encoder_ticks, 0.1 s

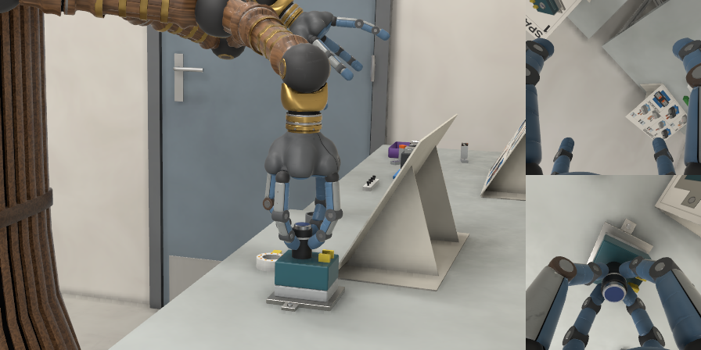R joints -27 85 101 84 95 78 143, 755 -392 957, 1 0 -100, 93 -36 1, 28, tips 0 -23 178, 24 0 178, 0 24 179, -23 0 179. L joints 67 71 -81 135 -144 88 -119, 707 302 1189, 77 7 -64, -64 -3 -77, 195, tips 0 110 179, 110 0 179, 0 -110 179, -110 0 179. Torso joints 400. Camera 1080 -1786 1341, -27 94 -19, 96 28 2
1741,3013,3200,2998,3124,2936,3681,28,0,-23,178,24,0,178,0,24,179,-23,0,179,2813,2858,1127,3585,407,3052,693,195,0,110,179,110,0,179,0,-110,179,-110,0,179,400

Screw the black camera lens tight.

1742,3019,3206,2997,3117,2931,3895,13,0,-15,174,11,0,171,-1,11,172,-10,-1,172,2813,2858,1127,3585,407,3052,693,195,0,110,179,110,0,179,0,-110,179,-110,0,179,400
